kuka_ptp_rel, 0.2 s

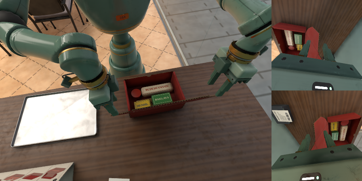R joints 62 28 -62 84 91 -103 -4, 541 -141 1063, 19 14 -97, -98 13 -17, 46. L joints 58 23 -43 65 89 -109 -38, 589 203 1060, 15 -19 -97, 98 -14 17, 43. Torso joints 487. Base. Camera 750 -112 1482, -49 11 -86, 31 95 -5

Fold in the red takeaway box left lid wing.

R: PTP_REL {A1 -0.33, A2 -0.18, A3 0.00, A4 -0.54, A5 -0.56, A6 0.58, A7 -0.61}
L: PTP_REL {A1 -0.13, A2 -0.38, A3 -0.07, A4 -0.60, A5 -0.61, A6 0.66, A7 -0.52}
